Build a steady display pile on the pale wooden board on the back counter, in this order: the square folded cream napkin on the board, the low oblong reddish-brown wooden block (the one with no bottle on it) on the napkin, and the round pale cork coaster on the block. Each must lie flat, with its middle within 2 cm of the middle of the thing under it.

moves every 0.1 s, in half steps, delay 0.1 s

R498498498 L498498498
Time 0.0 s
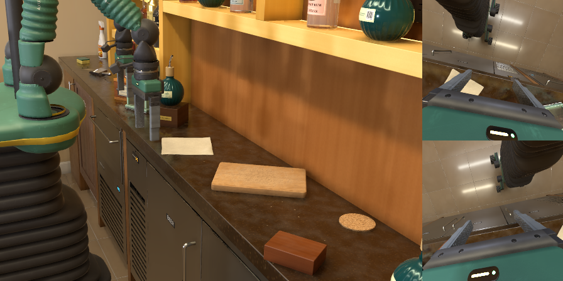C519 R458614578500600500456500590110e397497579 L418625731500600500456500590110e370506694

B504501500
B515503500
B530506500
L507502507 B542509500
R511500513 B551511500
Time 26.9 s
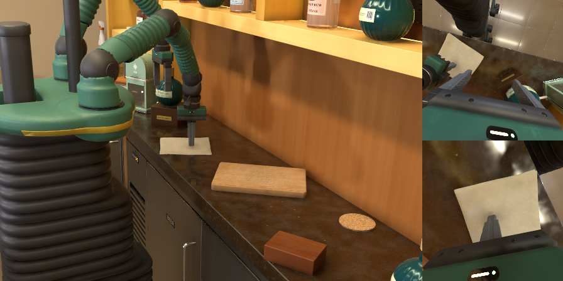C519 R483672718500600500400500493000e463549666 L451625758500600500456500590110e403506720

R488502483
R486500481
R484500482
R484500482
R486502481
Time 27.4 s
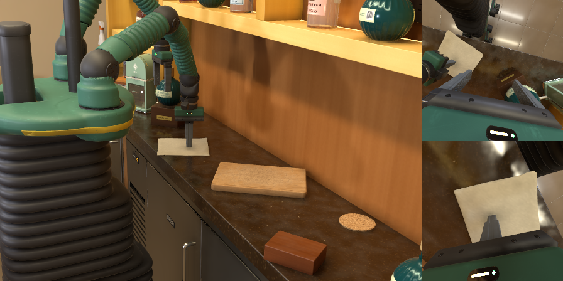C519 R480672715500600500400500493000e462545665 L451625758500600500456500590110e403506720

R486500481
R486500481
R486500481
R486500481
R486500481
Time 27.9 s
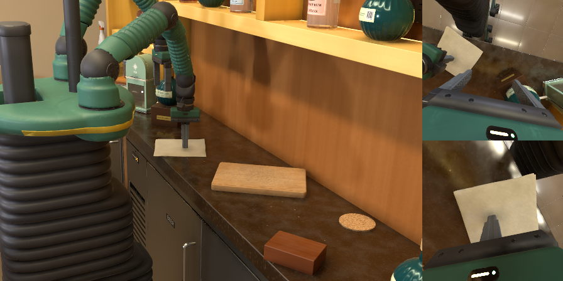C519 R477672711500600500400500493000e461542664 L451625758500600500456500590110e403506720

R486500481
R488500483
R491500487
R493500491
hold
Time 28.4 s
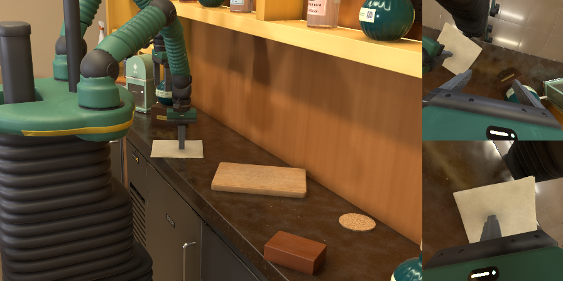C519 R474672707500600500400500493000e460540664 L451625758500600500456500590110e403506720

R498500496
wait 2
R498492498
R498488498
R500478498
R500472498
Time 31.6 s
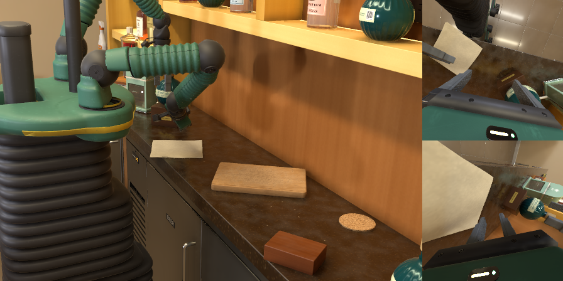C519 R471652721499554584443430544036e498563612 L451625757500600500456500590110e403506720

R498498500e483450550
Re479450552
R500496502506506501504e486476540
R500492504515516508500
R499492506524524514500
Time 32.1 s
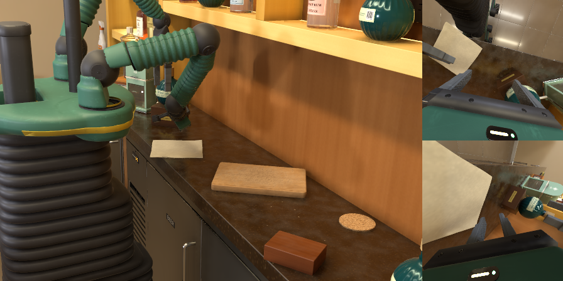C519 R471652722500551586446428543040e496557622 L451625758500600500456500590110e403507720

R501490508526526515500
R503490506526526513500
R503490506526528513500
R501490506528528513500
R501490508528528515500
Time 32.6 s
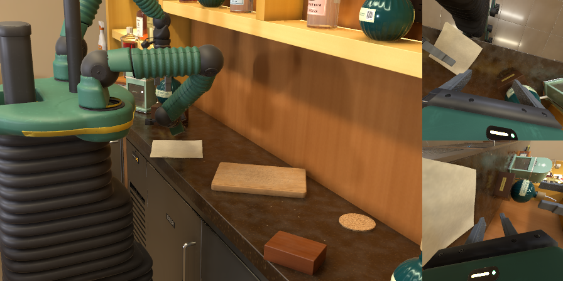C519 R472650724516532593466413536040e498577619 L451625758500600500456500590110e403507720

R501492506528526515500
R501492506526526513500
R503492506526526513500
R500492504526528513500
R500492504526528513500
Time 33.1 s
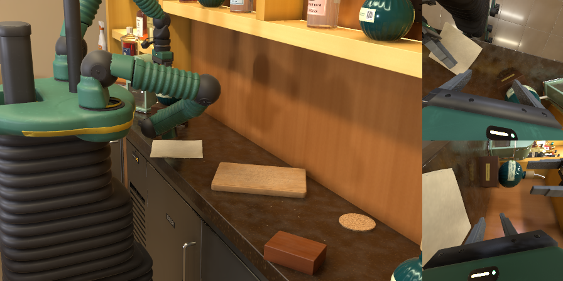C519 R473649727536514592485403520040e495598620 L451625758500600500456500590110e403507720

R498492504526526513500
R500494504523522512500
R502496500519518510500e476540519
R500496500513512507500
R500496498508508503500
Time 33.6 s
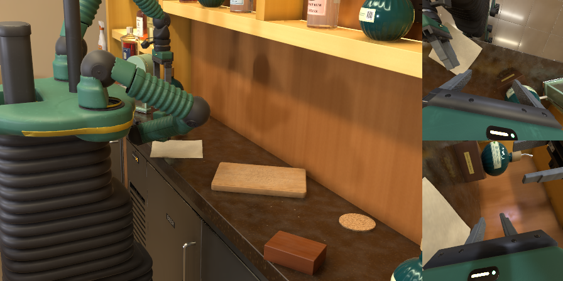C519 R473648728553501585499400502040e488612624 L451625758500600500456500590110e403507720

R500496498504504502500
R498496498502502502500
hold
hold
hold
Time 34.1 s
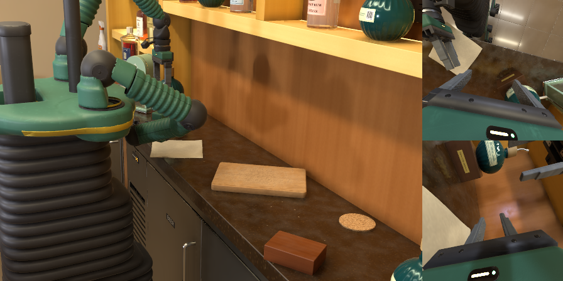C519 R473648728555500583501400499040e487613624 L451625758500600500456500590110e403507720

R500498496e503486514
Re507470529
Re506464538
hold
hold
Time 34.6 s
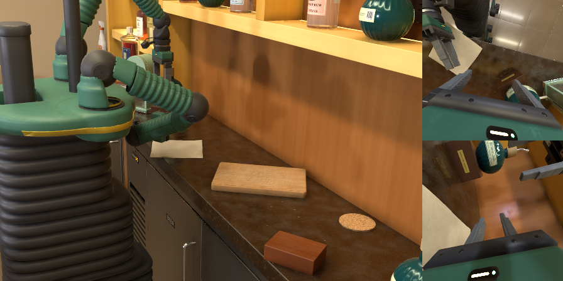C519 R473648728555500583500400499040e488608630 L451625758500600500456500590110e403506720

hold
hold
B497498500
B489492500
B478485500
R495492488 B468478500
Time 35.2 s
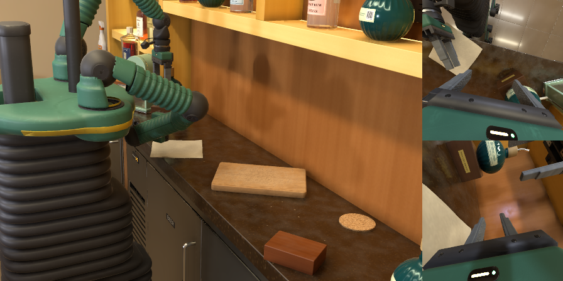C519 R472648727555500583501400500040e487608628 L451625757500600500456500590110e402506718

B460472500
B453468500
B449466500
B448465500
B450467500
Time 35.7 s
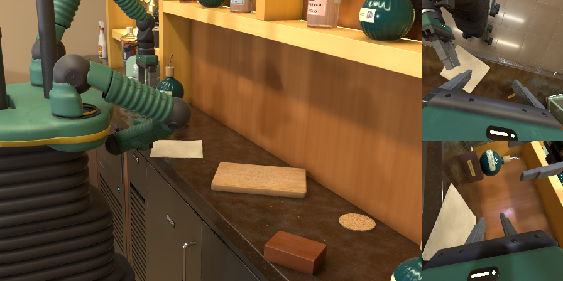C519 R457648698555500583500400499040e471608598 L435624728500600500456500590110e385506687

B454470500
B461474500
B469479500
B479486500
B491493500
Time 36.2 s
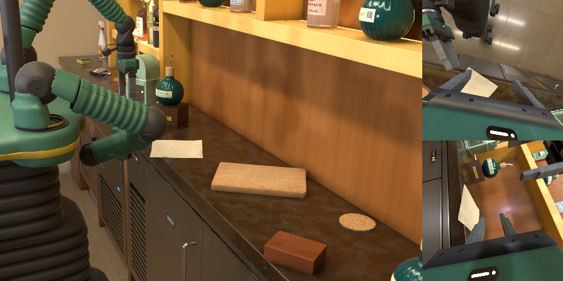C519 R444647675555499583500400499040e459608578 L422624705500600501456500590110e374507668

hold
hold
hold
hold
hold
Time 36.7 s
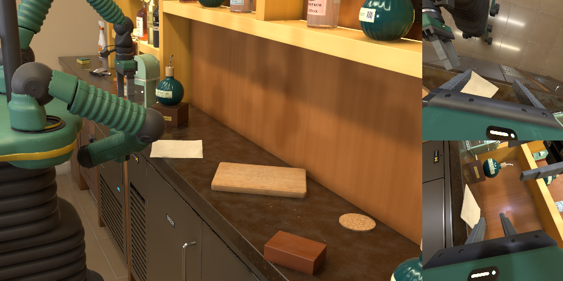C519 R444648676555500583501400500040e459608578 L422625706500600500455500590110e374507667

hold
hold
hold
hold
hold
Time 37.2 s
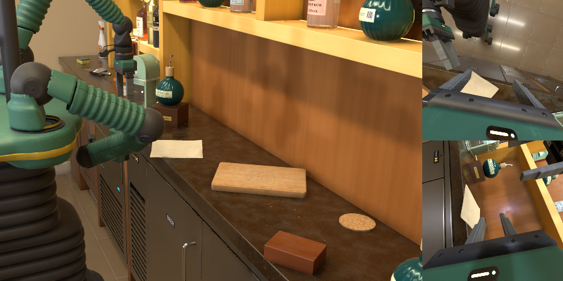C519 R444648675555500583500400499040e459608577 L422625705500600500456500590110e374507667

R498498498
R498502498
R498508500
R500514500
R498520502
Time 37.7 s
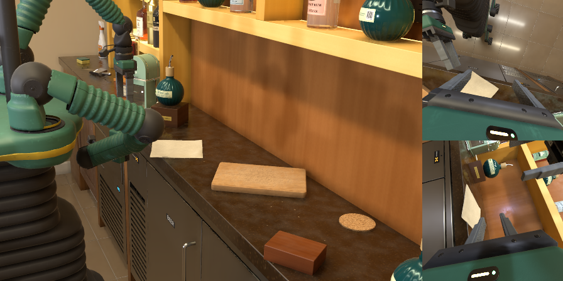C519 R444649676555500583500400499040e458609578 L422625705500600500456500590110e374506667

R498526504
R499530506
R498532504
R496532504e488510517
R498532504e486506522
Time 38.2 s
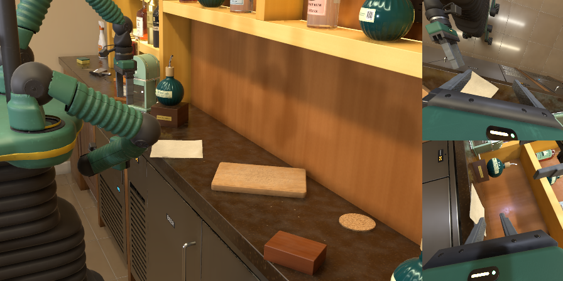C519 R444658678555499583500400499040e455613581 L422625705500600500456500590110e374507667

R499532506e487502526
R499532506e485498530
R499530508e483496534
R501526512e485502526
R503526514e484502524
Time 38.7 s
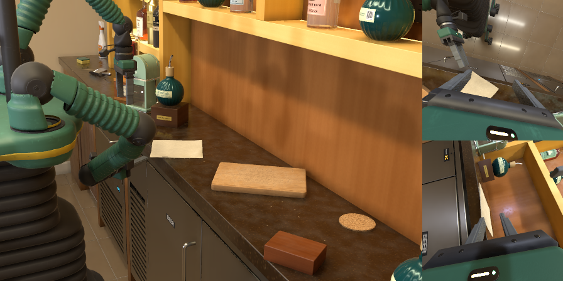C519 R443666680555499583500400499040e450614588 L422625705500600500456500590110e374507667

R506524517e483496530
R512516521e487494526
R517510524
R517504524
R516500522
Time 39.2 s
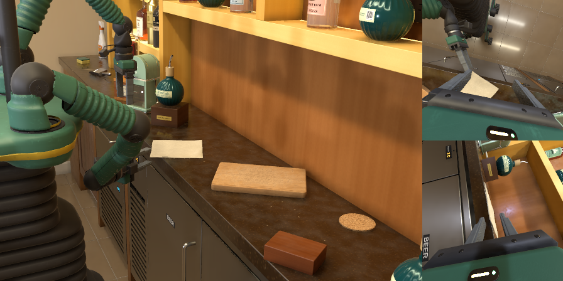C519 R447672686555499583500400499040e446614594 L422625705500600500456500590110e374507667

R514498519
R512496515
R507496507
R502496504500498500500
hold
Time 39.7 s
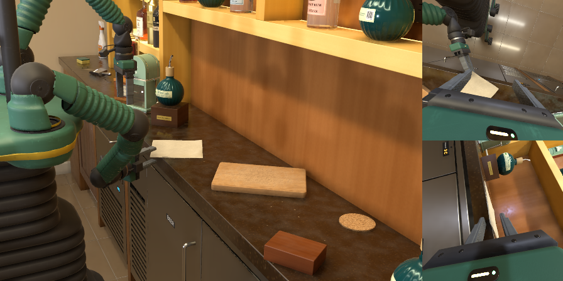C519 R450672691555500583500400499040e446613595 L422625705500600500456500590110e374507667

R500496498
hold
hold
R500498500500500500490
R502498500500500500480
R502498500
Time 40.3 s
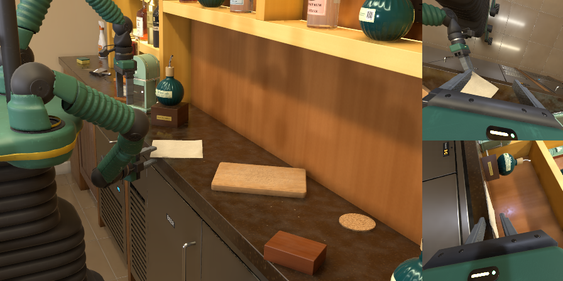C519 R450672691555500584500400499026e446613595 L422625705500600500456500590110e374507667

R500498500
hold
hold
R500496498500500500489
hold
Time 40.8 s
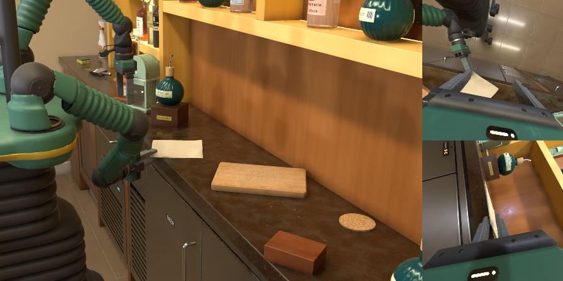C519 R450672692555500584500400500008e446613595 L422625705500600500456500590110e374507667

R500496498500500500492
hold
hold
hold
R498494496
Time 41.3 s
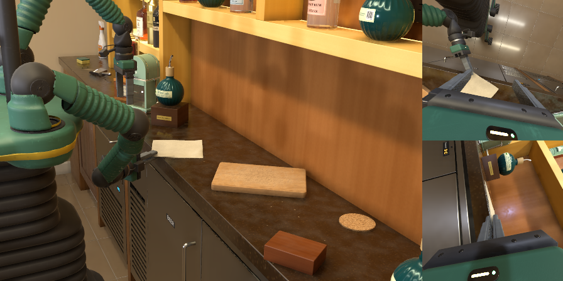C519 R450672692555500584500400500006e446613595 L422625705500600500456500590110e374507667

R500488496
R500478496
R499466494
R499456488
R500450482500496500500
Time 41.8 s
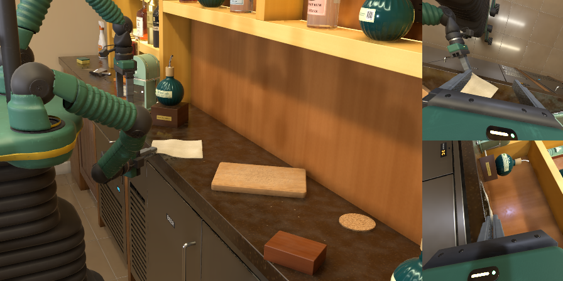C519 R450666691555500584501400500006e449609594 L422625705500600500456500590110e374507667

R501450474500488500500
R502452464498482500500
R505458455498480500500
R507466453498480500500
R509474449498480502500
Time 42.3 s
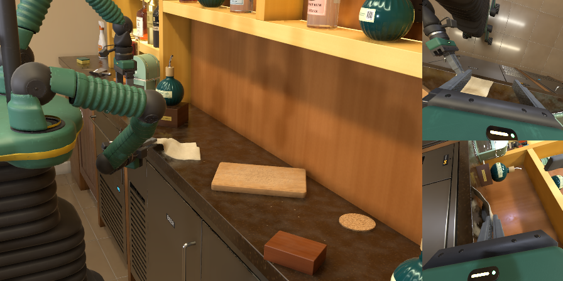C519 R451656682542503591501400503006e461594585 L422625705500600500456500590110e374507667

R511478447496480502500
R514482444496478500500
R516488442496478500500
R516492440498478502500
R518494442498480502500
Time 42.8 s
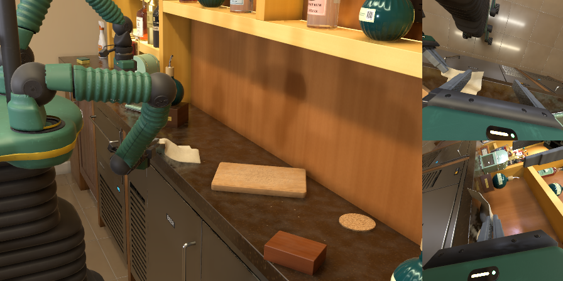C519 R455652667524507597502400507006e467580573 L422625705500600500456500590110e374507667

R516494442496480502500
R516494442496480500500
R516496444496480500500
R517496448498480502500
R516498458498484502500
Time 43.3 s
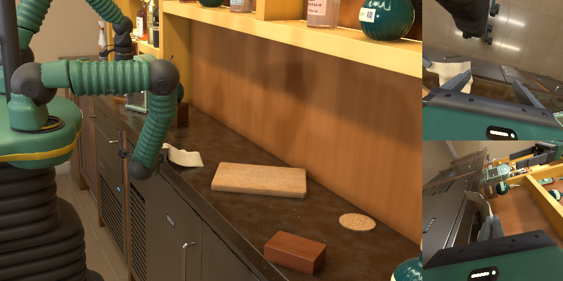C519 R459652653506511599503401510006e469570564 L422625705500600500456500590110e374507667

R511500469498486500500
R508498479
R503498488500496500500
R499496494500498500500
hold
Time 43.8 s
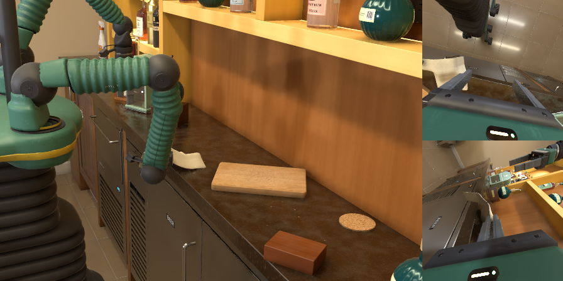C519 R461652648499512599502401512006e469568562 L422625705500600500456500590110e374507667

hold
hold
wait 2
R498498500
hold
hold
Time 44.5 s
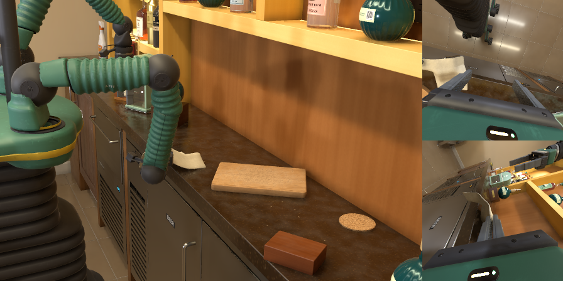C519 R461652648499512599502401512006e469568562 L422625705500600500456500590110e374507667

hold
R498492500
R498484502
R499470508
R499458514498496500500
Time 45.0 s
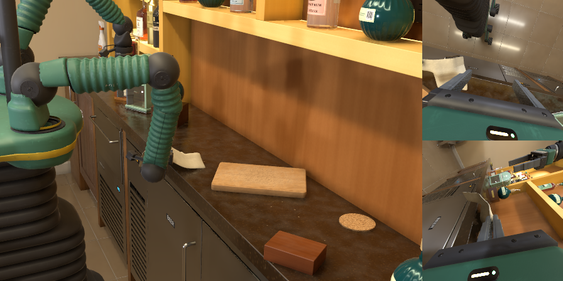C519 R462649649499512599502401512006e469565562 L422625705500600500456500590110e374507667

R496448519494488499500
R492442523490480497500
R489442527488474497500
R489442531486474497500
R490442535486474497500
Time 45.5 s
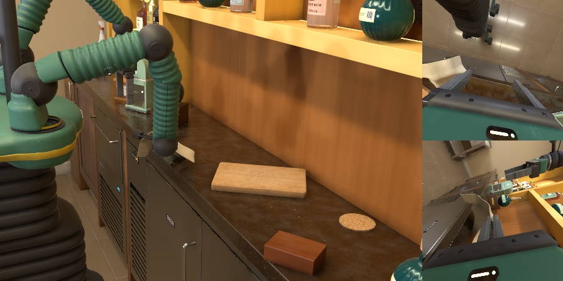C519 R460635655483521596498402521006e463546567 L422625705500600500456500590110e374507667

R488444535488474497500
R486446538488474497500
R486448540488474497500
R486450544488474497500
R486454544488476497500
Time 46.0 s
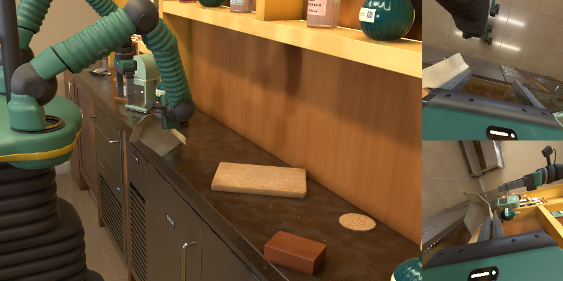C519 R457622666461533586489406532006e454533576 L422625705500600500456500590110e374507667

R484456544488476497500
R482460544488476499500
R484468540488480499500
R486474536490484499500
R490480523494488499500
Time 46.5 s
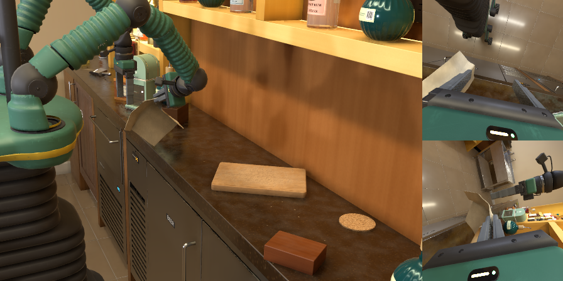C519 R454613677446543572481410540006e448532586 L422625705500600500456500590110e374507667

R493486513498492498500
hold
R498494498
hold
hold
